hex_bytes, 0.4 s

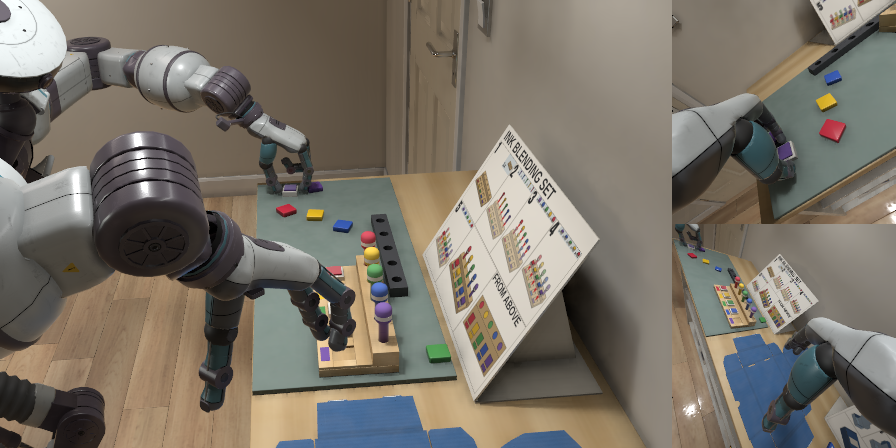R -76 472 596, 0 100 0, 74 0 68, 119, tips 21 -14 152, 30 130 154, 6 130 155. L -123 732 1544, 5 100 0, -100 5 0, 21, tips 21 -29 153, 22 -87 155, 9 -54 93. Base. Camera 763, -1 48 88, 100 3 0

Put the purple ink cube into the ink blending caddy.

8008008008008008000008008008008008008008008008008027F881B800800800DD17FF7CA7FF80182F800800800800800800800
